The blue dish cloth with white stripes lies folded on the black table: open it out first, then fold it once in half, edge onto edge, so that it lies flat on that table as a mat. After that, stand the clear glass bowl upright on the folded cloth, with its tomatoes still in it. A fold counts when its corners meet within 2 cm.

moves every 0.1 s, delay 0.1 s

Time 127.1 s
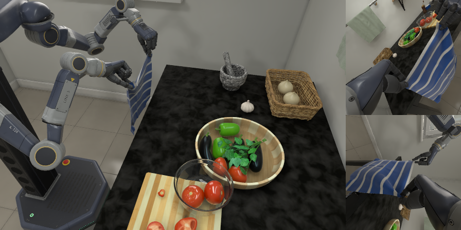C543 R462645449570571490517498599000t513540625i517551626m506545563r490543556l478542551e401658375 L476645511513599489425517564000t515460625i516448626m506455563r490457556l478458551e399652550

R540531490503506499500 L539530492497499495500
R544526489503506500500 L542525491496499494500
R546523488504507500500 L544522491495499493500
R547520488505508499500 L546520491495499492500e516502486
R548518489505508499500 L546518490494498491500e518499486
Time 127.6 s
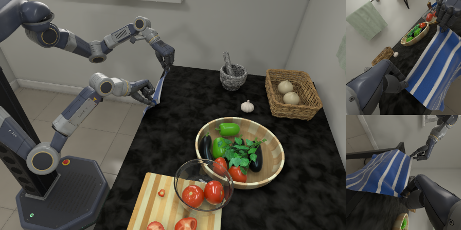C543 R481661444568572487526493596000t513540625i517551626m506545563r490543556l478542551e397662376 L496661506519597483426525562000t515460625i516448626m506455563r490457556l478458551e404658541

R549515488505509499500 L547515490493498490500
R549514488506510499500 L547513491493499490500
R550512488506510499500 L548513490493499490500
R549512488505510499500 L547512490493498489500
R546511489505509499500 L545511491493498490500
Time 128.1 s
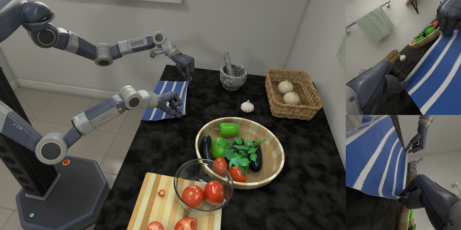C543 R511672438565573482543483589000t513540625i517551626m506545563r490543556l478542551e404656382 L525672500535589471431545556000t515460625i516448626m506455563r490457556l478458551e416656531

R542509490505508498500 L541509492494498492500
R533506492504507498500 L532506493496498493500
R523503493503505499500 L523503494497499494500
R511500495 L512499496
hold
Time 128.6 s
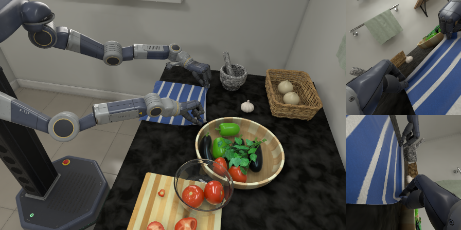C543 R531678433563575479554477581000t513540625i517551626m506545563r490543556l478542551e413642394 L545678496547581464437559550000t514460625i516448626m506455563r490457556l478458551e431645518

R499497499
hold
R498498499
Rt504519493
Rt503513495i502488495m500500502r500499502l500500501 Lt502486494i502513495m500500502r500501502l500501501
Rt503499498i500502499m500499507r500496504l501498503 Lt501500498i500499499m500501507r500504504l501502505
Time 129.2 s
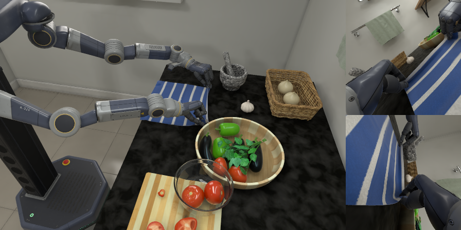C543 R533678433564574479555476580000t513540625i517551626m506545563r490543556l478542551e414641395 L547678495548580464437560549000t514460625i516448626m506455563r490457556l478458551e432644517

Rt502489500i498514500m500500508r500498508l501498507 Lt501511499i499486500m500500508r500502508
Rt502487501i498515500m500500506r500499505l500499504 Lt501513499i499486499m500500506r500501505l501501507
Rt501489501i499513500r500500503l500500502 Lt500512500i499487499m500499503r500500503
Ri500505500m500500502r500500502l500500502 Li499496500m500500502r500500502
Rt500499500i500501500m500500502l501499503 Lm500500502r500500502
